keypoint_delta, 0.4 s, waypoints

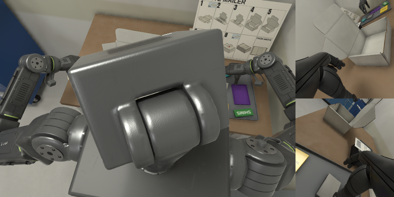R 387 766 451, 0 100 0, -93 0 36, 77, tips 13 -6 105, 20 84 105, 5 84 105, -8 34 56, -17 32 50. L -289 700 445, 14 98 10, -80 17 -58, 81, tips 13 7 104, 17 -86 105, 4 -87 105, -11 -86 103, -23 -86 87. Base. Camera 1652, 1 91 42, 100 -1 0

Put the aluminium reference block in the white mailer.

R501571505504499500495499501t500500499i500500500m500500500r500500500l500500499 L500500500503499503496501498t500500500i500500500m500500500r500500500l500500500 B500500500
